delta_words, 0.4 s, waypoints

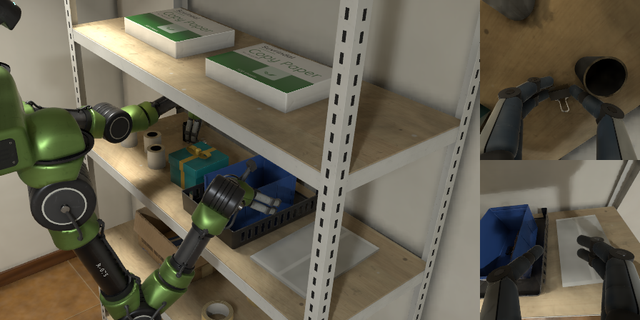R 88 802 1225, 66 53 53, 63 0 -78, 52, tips 0 -35 146, 12 34 147, -12 34 147. L -140 954 1840, -14 99 -3, 24 6 97, 25, tips 0 22 145, 12 -18 146, -12 -22 147. Camera 1933, 1 49 87, 100 -3 0

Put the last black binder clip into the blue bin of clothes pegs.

R up 1 tipaway 0t500500500i500500500m500500500 L right 64 up 55 near 48 tipaway 13 cw 3 tipright 4 close 16t500497499i500500500m500507499
